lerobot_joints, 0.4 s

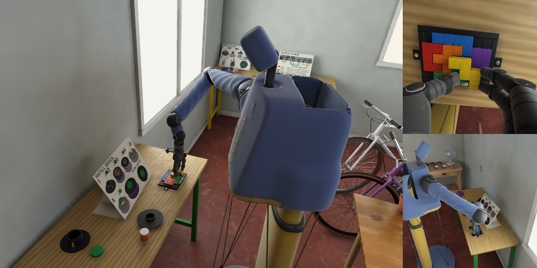R joints 70 68 -105 127 -67 -26 -113, 459 -384 59, 1 0 -100, -22 -98 0, 35, tips 0 -30 176, 15 28 178, -15 27 178. Torso joints 887. Base. Camera 271 1143 1230, 3 -86 -50, -100 -6 5
{"j1.pos": 69.8, "j2.pos": 68.2, "j3.pos": -104.7, "j4.pos": 127.3, "j5.pos": -66.6, "j6.pos": -26.4, "j7.pos": -112.7, "grip.pos": 23, "thumb_x.pos": 0.0, "thumb_y.pos": -29.9, "thumb_z.pos": 176.2, "index_x.pos": 15.2, "index_y.pos": 28.4, "index_z.pos": 177.8, "middle_x.pos": -15.2, "middle_y.pos": 27.4, "middle_z.pos": 178.0, "t1.pos": 887.3, "forward.pos": 0.0, "left.pos": 0.0, "turn_left.pos": 0.0}

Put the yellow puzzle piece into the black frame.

{"j1.pos": 69.1, "j2.pos": 67.9, "j3.pos": -104.8, "j4.pos": 126.6, "j5.pos": -66.0, "j6.pos": -26.6, "j7.pos": -113.4, "grip.pos": 14, "thumb_x.pos": 0.0, "thumb_y.pos": -17.7, "thumb_z.pos": 172.8, "index_x.pos": 15.2, "index_y.pos": 18.7, "index_z.pos": 175.5, "middle_x.pos": -15.2, "middle_y.pos": 16.6, "middle_z.pos": 175.0, "t1.pos": 887.3, "forward.pos": 0.0, "left.pos": 0.0, "turn_left.pos": 0.0}
